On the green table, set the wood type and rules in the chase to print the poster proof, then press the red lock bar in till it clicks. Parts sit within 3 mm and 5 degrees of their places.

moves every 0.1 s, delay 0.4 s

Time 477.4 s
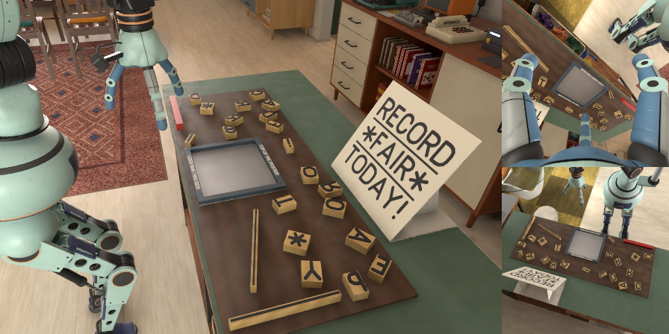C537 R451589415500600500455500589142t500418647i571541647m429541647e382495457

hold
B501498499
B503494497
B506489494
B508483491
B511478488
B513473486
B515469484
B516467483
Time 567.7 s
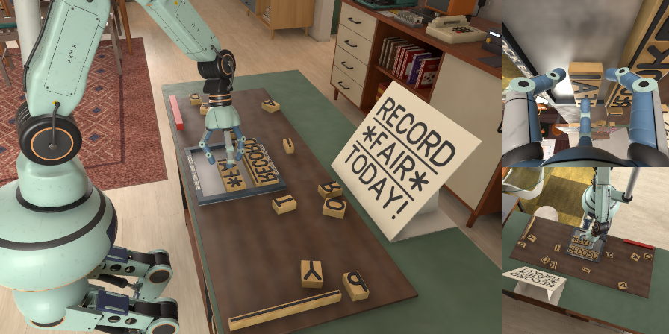C537 R485652456508594466596484479066t500459646i536521647m465520647e431528445

R501481500500501500500
R507476497502506499500
R516477493504512499500t500497500i502501500m497502500
R528483488506522498500
R539490484508531495500t500498500
R545495481509536493500
R548498480509538492500
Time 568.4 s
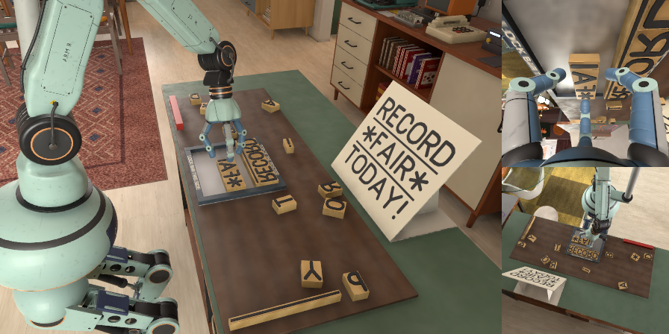C537 R487644455507595468595484472066t500459646i536521647m465520646e427526442

R549500480507539490500
R549502480505539488500
R550502480504540487500
R549502480502539487500
R549504480500539486500
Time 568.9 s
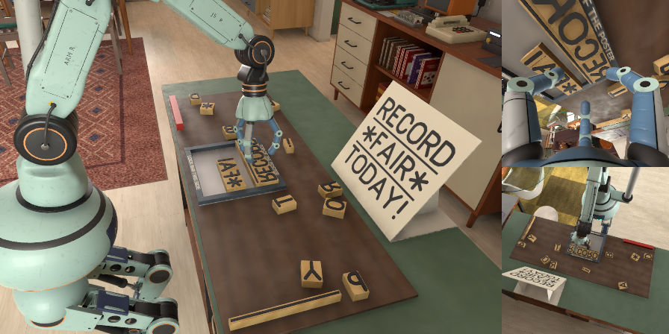C537 R509640446501598481558484420071t500456646i537522647m462522646e439531439

R549507481498539486500
R546509483497537487500
R543510485495534489500
R533510488495526492500
R521510493496517494500
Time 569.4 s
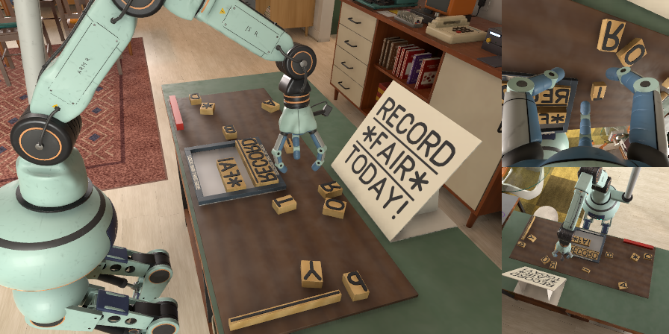C537 R536642435510598481484483403071t500456646i537522647m462522646e454543437

R510506497498508496500
hold
R500500500
hold
R500502500
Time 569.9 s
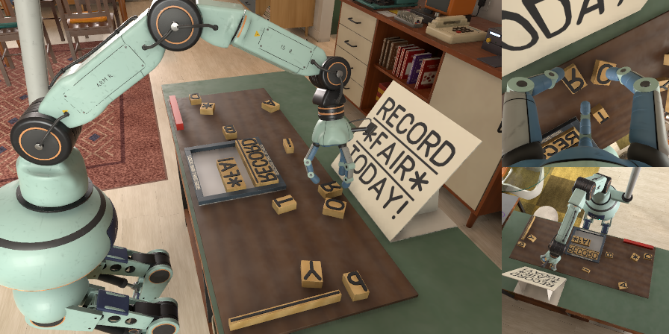C537 R554647428512594469437483424071t500456646i537522647m462522646e466556437

R500509498
R499517497i499500500
R499517498t500504500i495497499m505497500
R500512499i496498500m504498500
R500506500t500512500i490494500m510494500
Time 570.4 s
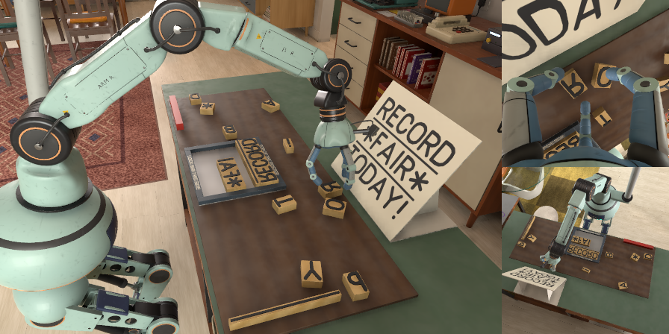C537 R554647428513594469437483424071t500456646i537522647m462522646e466556437

Rt500512500i490494500m510494500
Rt500508500i494496500m507496500
R500500500t500501499i498499499m503497499
Rt500502498i498499498m506494497
R500498500
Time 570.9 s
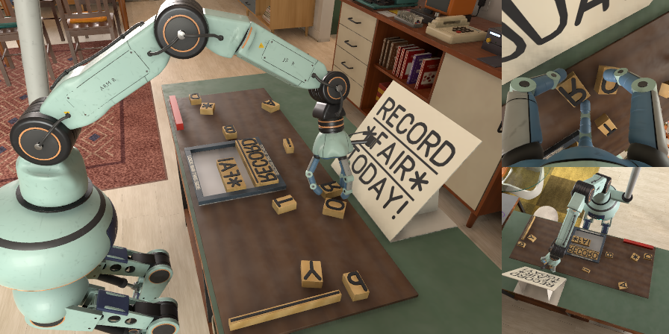C537 R554654427513594468437483424057t500464647i531518647m468519647e467558437

R500490500t500509499i495497499m508492498
R499481501500499500500t500509499m506493499
R494477503500494500500
R488478506499487500500m506491498
R480483511499477500500
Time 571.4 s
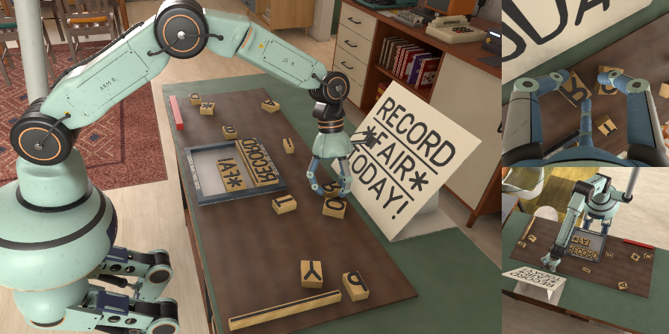C537 R554653427513594468437483424050t500464646i525514645m471519646e467557437

R472488516500467501500
R466493518500462501500
R464495519500458500500
R463497519500457500500
R464499518501458501500
